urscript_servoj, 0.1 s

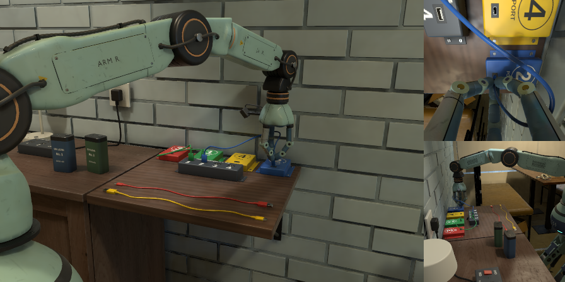R joints 31 62 36 5 74 6, 575 -359 855, 0 0 -100, 79 -61 0, 0, tips 0 -10 146, 8 4 146, -5 3 144. Torso joints 229. Base. Camera -418 -411 1159, 94 22 -26, 23 -97 1
servoj([0.5415, 1.0769, 0.6216, 0.0881, 1.2999, 0.1032])
rq_move(255)
set_thumb([0.000, -0.010, 0.146])
set_index([0.008, 0.004, 0.146])
set_middle([-0.005, 0.003, 0.144])
set_torso([0.229])
set_base([0.000, 0.000, 0.0000])

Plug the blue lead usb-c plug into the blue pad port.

servoj([0.5415, 1.0818, 0.6176, 0.0888, 1.2999, 0.1028])
set_thumb([0.000, -0.007, 0.145])
set_index([0.002, 0.001, 0.143])
set_middle([-0.002, 0.001, 0.143])
